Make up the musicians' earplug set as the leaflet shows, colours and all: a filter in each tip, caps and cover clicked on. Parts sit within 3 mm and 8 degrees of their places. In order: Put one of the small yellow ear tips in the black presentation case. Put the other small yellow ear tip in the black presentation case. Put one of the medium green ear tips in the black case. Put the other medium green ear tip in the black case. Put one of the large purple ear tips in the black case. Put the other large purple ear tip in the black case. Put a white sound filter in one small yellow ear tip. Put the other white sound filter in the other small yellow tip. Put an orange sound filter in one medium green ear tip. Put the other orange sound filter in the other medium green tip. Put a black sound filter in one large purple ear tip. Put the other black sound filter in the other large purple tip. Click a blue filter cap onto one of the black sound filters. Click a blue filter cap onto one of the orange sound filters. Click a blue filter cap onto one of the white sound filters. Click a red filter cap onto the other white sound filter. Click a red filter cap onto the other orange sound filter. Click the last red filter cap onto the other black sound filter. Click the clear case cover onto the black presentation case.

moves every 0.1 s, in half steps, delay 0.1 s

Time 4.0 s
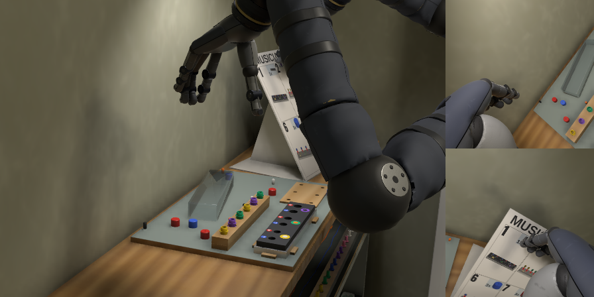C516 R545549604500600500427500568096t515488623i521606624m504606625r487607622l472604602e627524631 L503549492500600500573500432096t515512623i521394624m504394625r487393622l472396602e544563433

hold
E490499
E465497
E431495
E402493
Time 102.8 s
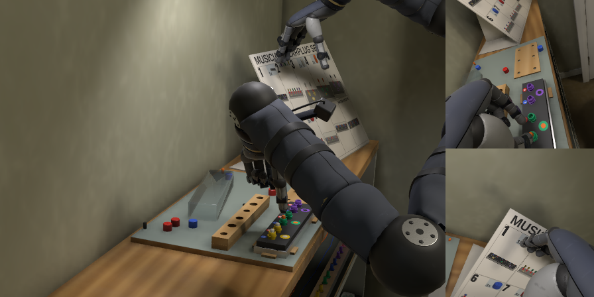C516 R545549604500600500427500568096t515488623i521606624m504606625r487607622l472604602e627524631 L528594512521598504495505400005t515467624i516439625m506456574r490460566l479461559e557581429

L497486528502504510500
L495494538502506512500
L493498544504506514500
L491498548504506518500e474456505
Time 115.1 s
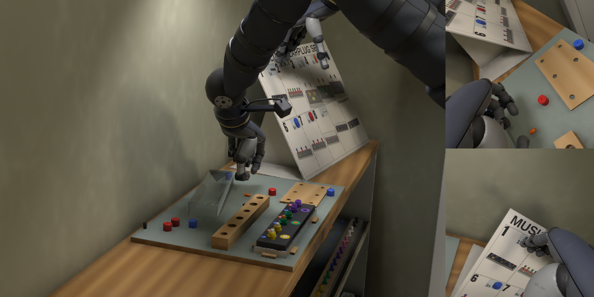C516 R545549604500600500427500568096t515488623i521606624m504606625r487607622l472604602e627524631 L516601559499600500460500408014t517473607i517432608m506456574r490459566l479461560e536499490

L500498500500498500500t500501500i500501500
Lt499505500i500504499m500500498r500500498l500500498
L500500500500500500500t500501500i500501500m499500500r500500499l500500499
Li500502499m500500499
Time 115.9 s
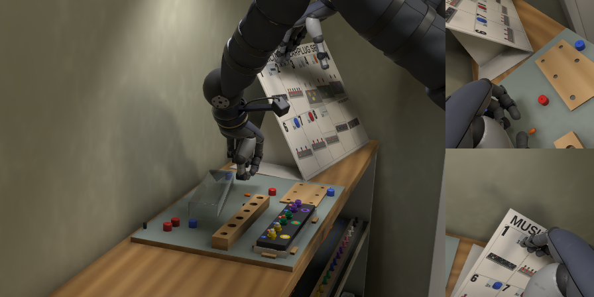C516 R545549604500600500427500568096t515488623i521606624m504606625r487607622l472604602e627524631 L516601559500600500461500408008t518470606i518438608m506456574r490460566l478461559e535500490

Li500499501m500500501r500500501
R500498500 Li500498501r500500501
R500494500e500494500 Le496500500
R500488500e500488500 L500502502e492498502
R500482500e500482500 Le490494504
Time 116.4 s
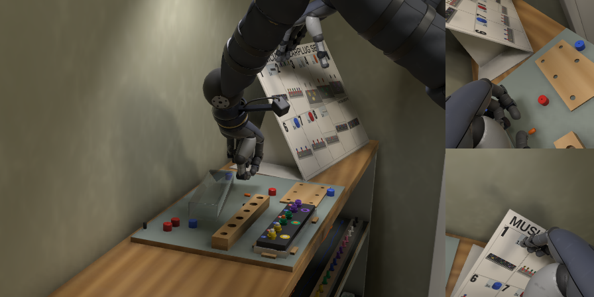C516 R545548604500600500427500568096t515488623i521606624m504606625r487607622l472604602e627524631 L516601560500600500461500408008t518469606i518437608m506456574r490460566l479461560e535500490

R502478500e500478500 Le490492502
R502474500e500474500 Le488492502
R500468500e500468500 Le486490502
R500464500e500464500 Le484488504
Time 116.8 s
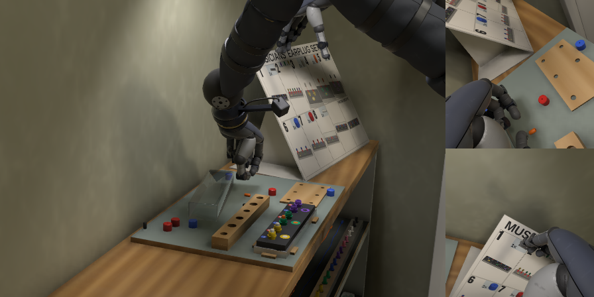C516 R545542604500600500427500568096t515488623i521606624m504606625r487607622l472604602e627519631 L516602560500600499461500408008t518469606i518437608m506456574r490460566l479461560e533498491

R500462500e500462500 Le484488504
R500462500e500462500 Le484490504
R500460500e500460500 Le484490504
R500458500e500458500 Le484490504
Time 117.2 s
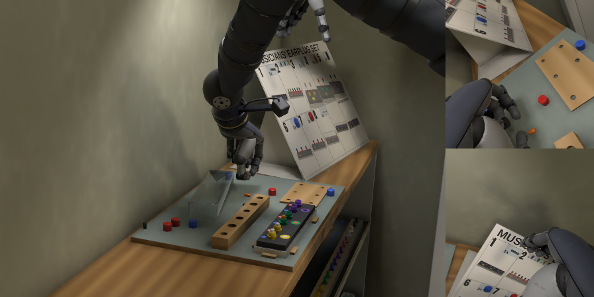C516 R545534604500600500427500568096t515488623i521606624m504606625r487607622l472604602e627511631 L516602560500600499461499408008t518469606i518437608m506456574r490460566l479461560e530495492

R502458500e500458500 Le486490504
R502460500e500460500 Le486490504
R500462500e500460500 Le486490504
R500464500e500462500 Le488492502
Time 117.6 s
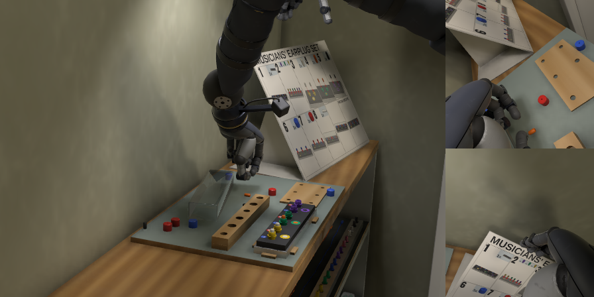C516 R545524604500600500427500568096t515488623i521606624m504606625r487607622l472604602e627501631 L516602560500600499461500408008t518469606i518437608m506456574r490460566l479461560e526493494

R500468500e500468500 Le490494502
R500470500e500472500 L500498498e492494502
R500474500e500476500 Le494494502
R502480500e500482500 Le496496502
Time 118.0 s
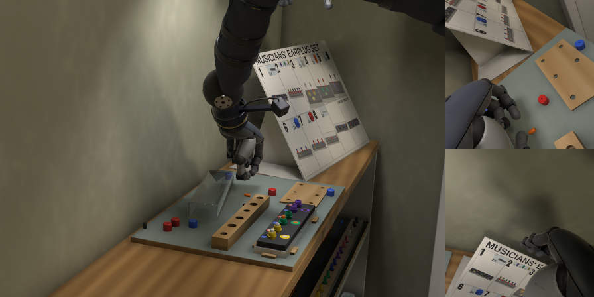C516 R545517604500600500427500568096t515488623i521606624m504606625r487607622l472604602e627494631 L516601559500600499461500408008t518469606i518437608m506456574r490460566l479461560e524492494

R502486500e500486500
R500492500 L502498500
hold
hold
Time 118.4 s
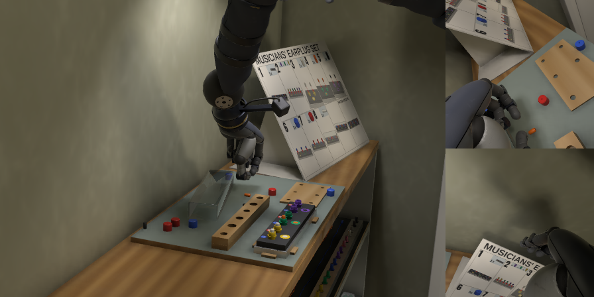C516 R545515604500600500427500568096t515488623i521606624m504606625r487607622l472604602e627491631 L516602560500600500461500408008t518469606i518437608m506456574r490460566l479461560e523491495

hold
hold
Le498506490
hold
L500500500e496510486
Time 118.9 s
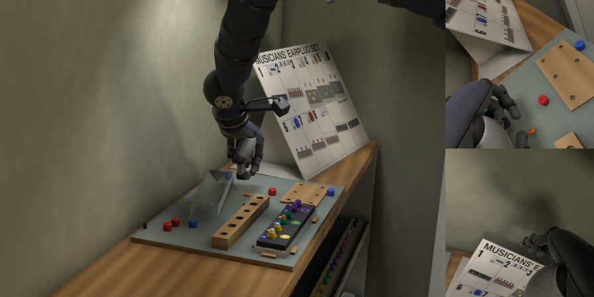C516 R545515604500600500427500568096t515488623i521606624m504606625r487607622l472604602e627491631 L516601559500600500461499408008t518469606i518437608m506456574r490460566l479461560e523491494

hold
hold
hold
hold
R502502500 L500498500
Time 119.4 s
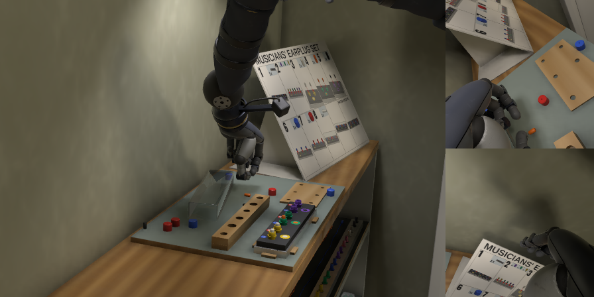C516 R545515604500600500427500568096t515488623i521606624m504606625r487607622l472604602e627491631 L516601560500600500461500408008t518469606i518437608m506456574r490460566l479461560e523493492

R500510500e500510500 Le504500498
R500520500e500520500 L500498500e506502496
R500526500e500528500 Le508504496
R500530500e500532500 Le510504496
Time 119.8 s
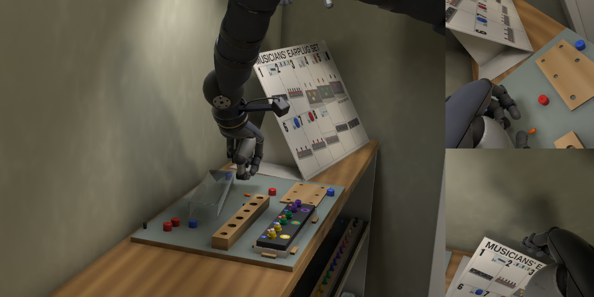C516 R545518604500600500427500568096t515488623i521606624m504606625r487607622l472604602e627493631 L516601560500600500461500408008t518469606i518437608m506456574r490460566l479461560e523493492

R502532500e500534500 Le510506496
R502530500e500532500 Le510506496
R500526500e500528500 Le508506496
R500520500e500520500 L502500500e506506498
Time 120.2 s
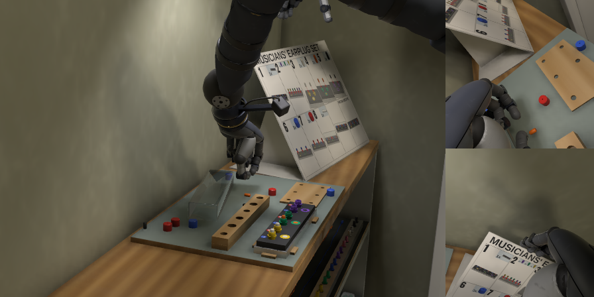C516 R545525604500600500427500568096t515488623i521606624m504606625r487607622l472604602e627500631 L516601560500600500461500408008t518469606i518437608m506456574r490460566l479461560e525494491

R500510500e500510500 Le504504500
L500500500
hold
hold
hold
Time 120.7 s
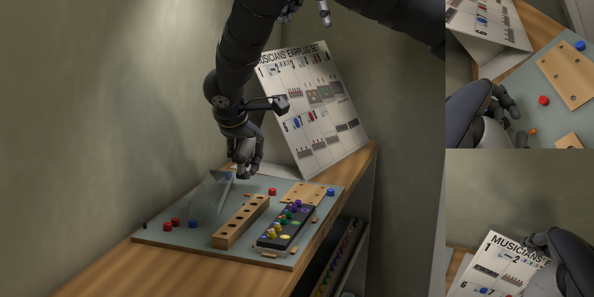C516 R545527604500600500427500568096t515488623i521606624m504606625r487607622l472604602e627503631 L516601560500600500461500408008t518469606i518437608m506456574r490460566l479461560e526495490

L500506500502500502500
L498512500502500504500
L498516502502500506500
L498518502504500508500
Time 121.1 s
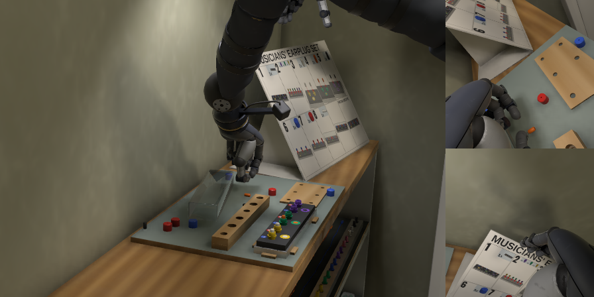C516 R545527604500600500427500568096t515488623i521606624m504606625r487607622l472604602e627503631 L516603560498600501461500408008t518469606i518437608m506456574r490460566l479461560e526496490

L500520502504498508500
L500520502502498508500
L498518502502498508500
L498518502504498508500
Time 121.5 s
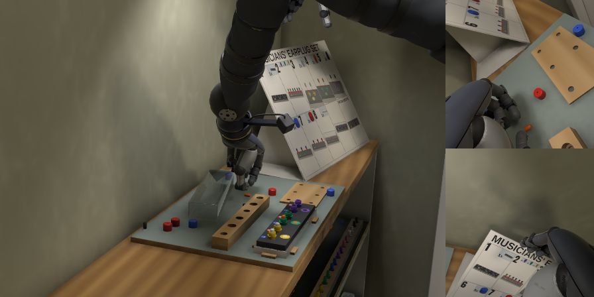C516 R545527604500600500427500568096t515488623i521606624m504606625r487607622l472604602e627503631 L515607560492600503462499408008t518469606i518437608m506456574r490460566l479461560e525499489

L498516502504500508500
R500500498 L498512502
L500506502502500502500
hold
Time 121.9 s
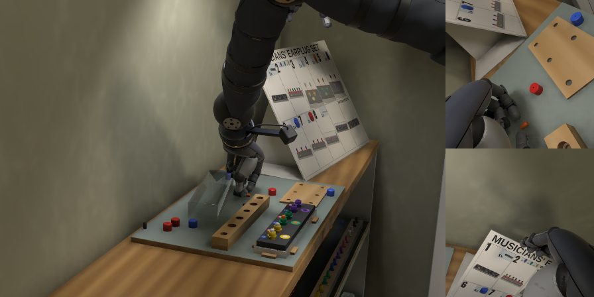C516 R545527604500600500427500568096t515488623i521606624m504606625r487607622l472604602e627503631 L515610561487599505462500407008t518469606i518437608m506456574r490460566l479461560e523502488

hold
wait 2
L500502500
hold
L500502500
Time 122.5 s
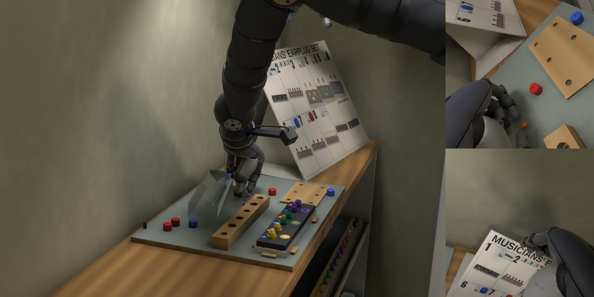C516 R545527604500600500427500568096t515488623i521606624m504606625r487607622l472604602e627503631 L515611561487599505462500407008t518469606i518437608m506456574r490460566l479461560e523503488

L500502500
L500504500
hold
L500502500
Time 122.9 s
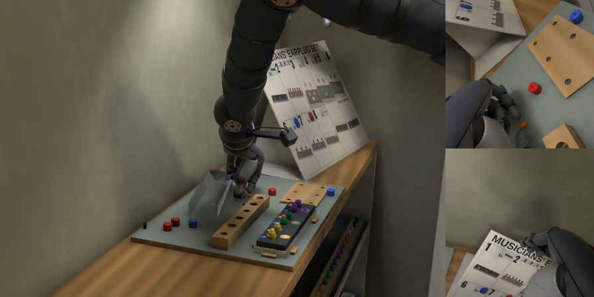C516 R545527604500600500427500568096t515488623i521606624m504606625r487607622l472604602e627503631 L515611561487599505462500407008t518469606i518437608m506456574r490460566l479461560e523504488

hold
hold
Li499500500
L500502500
hold
hold
L500502498
hold
hold
L500502500
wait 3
Li500500501
hold
hold
Lt500495500i500505501
hold
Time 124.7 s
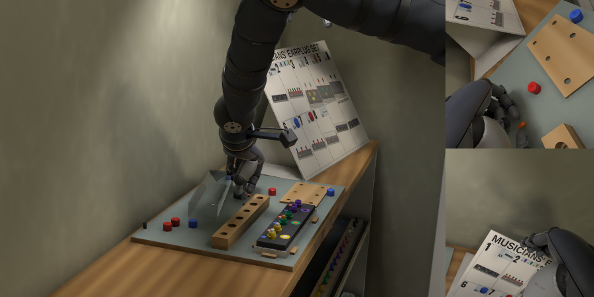C516 R545527604500600500427500568096t515488623i521606624m504606625r487607622l472604602e627503631 L515612561487599506462500407007t518469606i518437607m506456574r490460566l479461560e523504488

hold
Li501505500
Lt500499500i501505500
R500500500 Lt500499500i501505500
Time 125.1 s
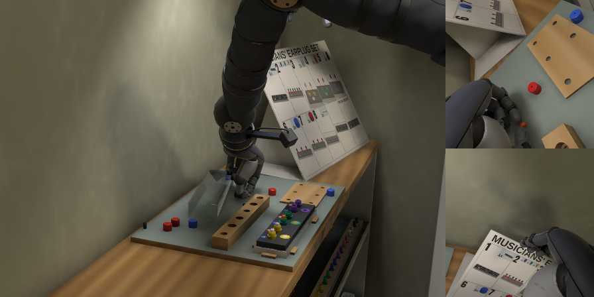C516 R545527604500600500427500568096t515488623i521606624m504606625r487607622l472604602e627503631 L515612561487599506462500407000t518464606i519443608m506456574r490460566l479461560e523504488

Lt500498500i500505500
Lt500497500
Lt500501500i499500500
Lt500498498i500502498m500500498r500500498l500500498
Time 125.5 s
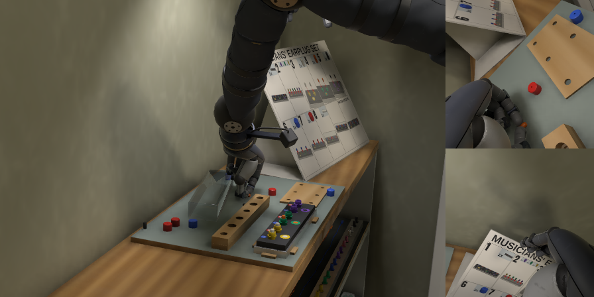C516 R545527604500600500427500568096t515488623i521606624m504606625r487607622l472604602e627503631 L515611561487599506462500407000t517463607i519447608m506456574r490460566l479461560e523504488

Lm500500497r500500497l500500497
Li501503499m500500497
Lt500497499m500500497r500500497l501500497
Lm500500497r500500497
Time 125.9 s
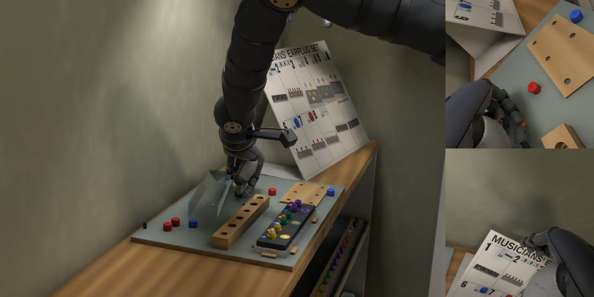C516 R545527604500600500427500568096t515488623i521606624m504606625r487607622l472604602e627503631 L515612561487599506462500407000t517463606i519447607m506456572r490460563l479461557e523504488

Li500503499m500500497l500499498
L502500498m500500497r500499498
L500494498
L500490500m500500498l500499499
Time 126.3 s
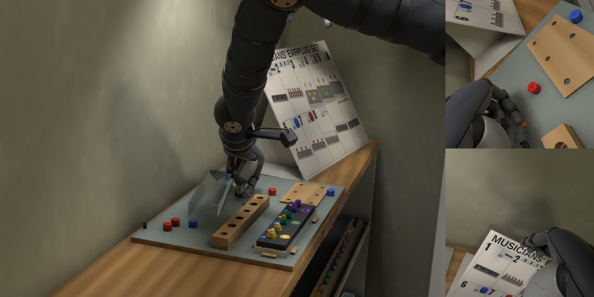C516 R545527604500600500427500568096t515488623i521606624m504606625r487607622l472604602e627503631 L515611561487599505462500407000t517463606i519447608m507456568r490460560l479460555e523504488

L502486502r500499499
L502484500
L500480500
L500480500
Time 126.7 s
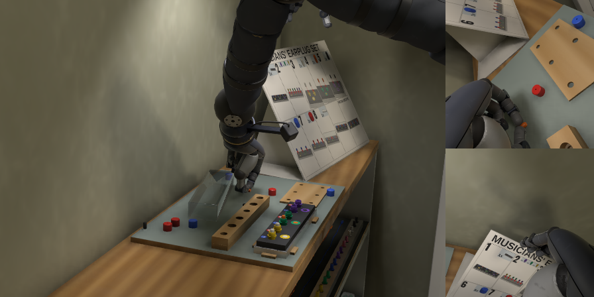C516 R545527604500600500427500568096t515488623i521606624m504606625r487607622l472604602e627503631 L515608561487599505462500407000t517463606i519447608m507456566r490459559l478459554e524501487

L500480500
L500480500
L502480502
L502482502
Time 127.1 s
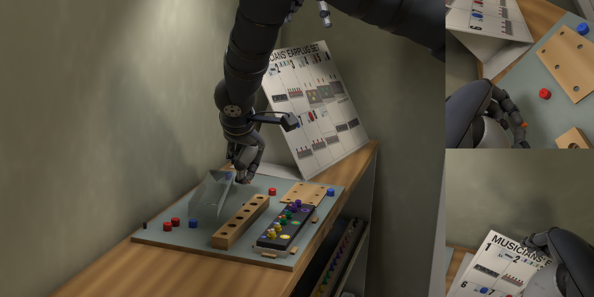C516 R545527604500600500427500568096t515488623i521606624m504606625r487607622l472604602e627503631 L515604561487599506462500407000t517463606i519447608m507456566r490459559l478459554e525498487

L500482500
L500488500
L500494500
hold
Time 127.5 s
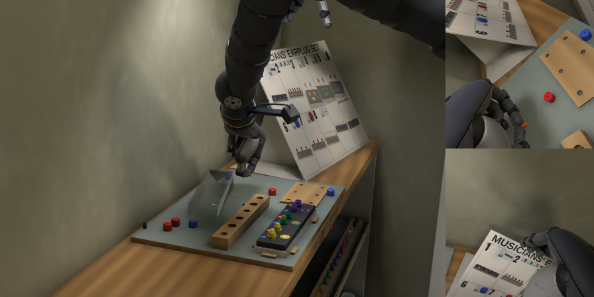C516 R545527604500600500427500568096t515488623i521606624m504606625r487607622l472604602e627503631 L515601561487599505462500407000t517463606i519447608m507456566r490459559l478459554e526495487

L500500500
hold
L500498498
L502496494
L504494490
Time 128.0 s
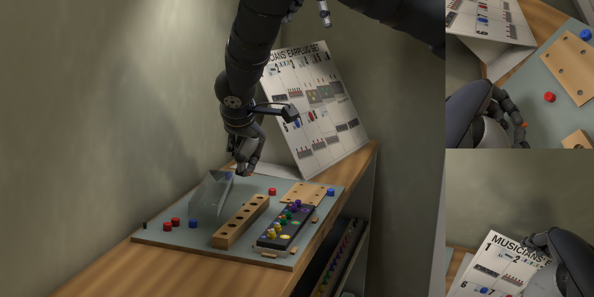C516 R545527604500600500427500568096t515488623i521606624m504606625r487607622l472604602e627503631 L515600561487599505462500407000t517463606i519447608m507456566r490459559l478459554e526494486

L504492488500500502500
L504490486502498508500
L504490484504498512500
L508488482504498516500
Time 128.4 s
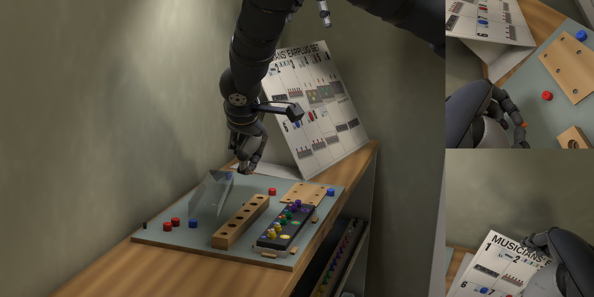C516 R545527604500600500427500568096t515488623i521606624m504606625r487607622l472604602e627503631 L515599558483598507463500407000t517463606i519447608m507456566r490459559l478459554e527493483

L508488480504496518500
L508488480506496518500t501498499i501504497
L508488480506496520500
L510490478506496520500
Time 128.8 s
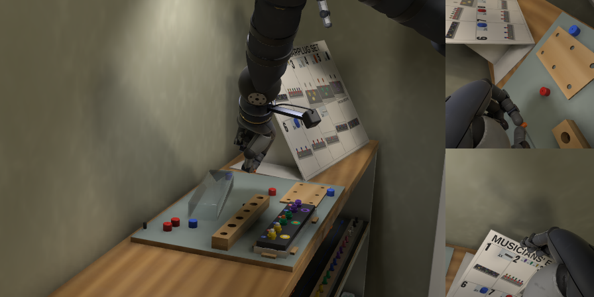C516 R545527604500600500427500568096t515488623i521606624m504606625r487607622l472604602e627503631 L516596554470595510466499406000t518463606i519447608m507456566r490459559l478459554e529491476

L510494476506496522500
L511496474506496522500
L511498472506496522500
L511500472506496524500
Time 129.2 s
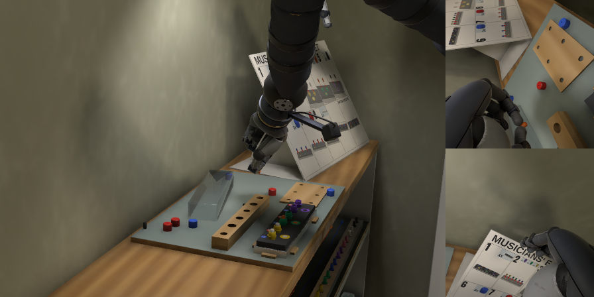C516 R545527604500600500427500568096t515488623i521606624m504606625r487607622l472604602e627503631 L518594548454588514469499405000t518464606i519447607m507456566r490459559l478459554e531491467

L511500472506496524500
L511500470508496524500
L513500470509494526500e505534456
L513500470509494526500e505534462
